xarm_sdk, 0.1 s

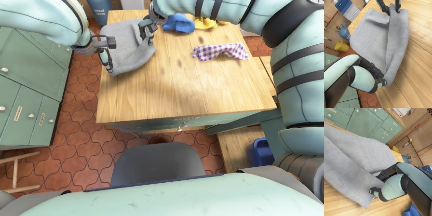R 631 1 873, -4 -4 -100, 71 71 -6, 1, tips 14 34 103, 19 48 105, 4 48 105. L 487 150 886, -28 -2 -96, -96 -9 28, 0, tips 15 -35 103, 17 -48 105, 3 -47 105. Base. Head -6 54. Camera 199 -7 1218, 34 -6 -94, -10 -100 3
right.set_servo_cartesian([630.7, 1.0, 872.7, -176.7, -0.1, 135.0])
right.set_gripper_position(16)
right.move_thumb(14.1, 33.9, 103.4)
right.move_index(19.3, 48.0, 104.9)
right.move_middle(4.1, 48.0, 104.8)
left.set_servo_cartesian([487.3, 149.9, 886.1, 163.7, 0.1, -84.9])
left.set_gripper_position(3)
left.move_thumb(15.4, -34.8, 103.0)
left.move_index(17.1, -48.3, 105.4)
left.move_middle(2.7, -47.0, 104.8)
base.move(0.0, 0.0, 0.0)
head.move(-5.7, 54.4)

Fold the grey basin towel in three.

right.set_servo_cartesian([630.0, 0.6, 874.0, -176.7, -0.1, 135.1])
right.set_gripper_position(0)
right.move_thumb(15.6, 55.3, 93.2)
right.move_index(16.6, 33.1, 98.7)
right.move_middle(3.8, 39.4, 100.6)
left.set_servo_cartesian([487.4, 149.3, 888.5, 163.7, 0.1, -84.9])
left.set_gripper_position(0)
left.move_thumb(16.0, -53.9, 94.0)
left.move_index(16.5, -31.5, 98.0)
left.move_middle(4.4, -39.1, 100.7)
base.move(0.1, 0.0, 0.0)
